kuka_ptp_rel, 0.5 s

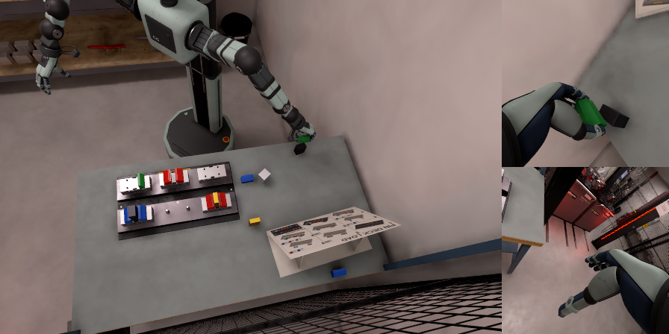R joints 152 19 32 108 38 -10 -9, 539 -159 1178, 0 0 -100, 100 0 0, 81, tips 13 -10 103, 18 89 104, 3 90 105, -11 90 102. L joints 149 49 -76 99 7 -4 51, 52 714 993, 1 0 -100, 63 -77 1, 52, tips 13 -7 104, 18 -71 105, 4 -72 105, -11 -65 103. Torso joints 820. Base. Camera 788 820 2129, -38 -17 -91, -56 82 8

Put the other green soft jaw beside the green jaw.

R: PTP_REL {A1 0.07, A2 0.01, A3 0.03, A4 0.10, A5 0.03, A6 0.03, A7 0.06}
L: PTP_REL {A1 -2.80, A2 -14.41, A3 13.73, A4 17.40, A5 4.25, A6 8.67, A7 0.99}
L: GRIP(35.2)
L: SET_thumb({thumb_x 3.6, thumb_y -28.6, thumb_z -11.8})
L: SET_index({index_x 0.1, index_y 15.0, index_z -4.5})
L: SET_middle({middle_x -0.1, middle_y 8.6, middle_z -2.4})
